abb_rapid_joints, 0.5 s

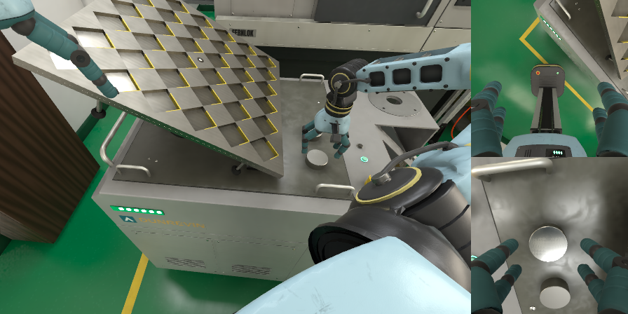R joints 28 114 -57 110 -76 59 140, 306 -529 951, 0 1 -100, 78 63 0, 74, tips 19 -45 131, 19 45 131, -19 45 131, -19 -45 131. L joints 125 7 -84 71 -59 109 -19, 411 -20 1288, 0 0 -100, 0 -100 0, 112, tips 19 66 131, 19 -66 131, -19 -66 131, -19 66 131. Torso joints 748. Camera 113 -52 1444, 50 -41 -77, -63 -77 0
T_ROB_R: MoveAbsJ [28.4,114.2,-57.2,109.8,-76.3,59.2,139.7], vmax, fine, tool0;
T_ROB_R: g_MoveTo 74.3;
T_ROB_R: Set_thumb [18.6,-45.4,131.4];
T_ROB_R: Set_index [18.6,45.1,130.9];
T_ROB_R: Set_middle [-18.6,45.1,130.9];
T_ROB_R: Set_ring [-18.6,-45.1,130.9];
T_ROB_L: MoveAbsJ [124.7,7.1,-84.0,71.0,-59.2,109.3,-18.8], vmax, fine, tool0;
T_ROB_L: g_MoveTo 111.7;
T_ROB_L: Set_thumb [18.6,66.1,131.0];
T_ROB_L: Set_index [18.6,-66.1,131.0];
T_ROB_L: Set_middle [-18.6,-66.1,131.1];
T_ROB_L: Set_ring [-18.6,66.1,131.0];
Set_torso [748.3];

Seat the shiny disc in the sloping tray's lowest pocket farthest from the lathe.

T_ROB_R: MoveAbsJ [28.0,113.9,-57.6,109.8,-77.0,58.2,140.4], vmax, fine, tool0;
T_ROB_R: g_MoveTo 74.7;
T_ROB_R: Set_thumb [18.6,-45.6,131.4];
T_ROB_R: Set_index [18.6,45.4,130.9];
T_ROB_R: Set_middle [-18.6,45.4,130.9];
T_ROB_R: Set_ring [-18.6,-45.4,130.9];
T_ROB_L: MoveAbsJ [124.7,7.0,-84.0,70.8,-59.2,109.4,-18.8], vmax, fine, tool0;
